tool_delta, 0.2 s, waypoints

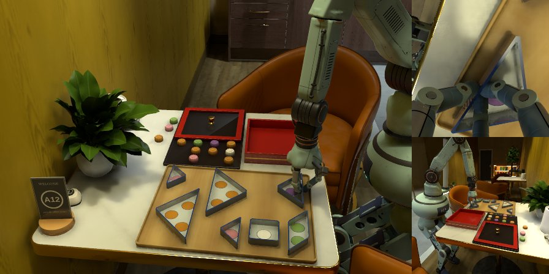R 260 762 1004, 0 100 0, -99 0 16, 0, tips 0 -10 146, 6 4 146, -6 4 146. Base. Camera 1538, -1 50 86, 100 2 0

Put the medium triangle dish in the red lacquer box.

R500500500500500500522t500522486i474484478m525484478 B500500500
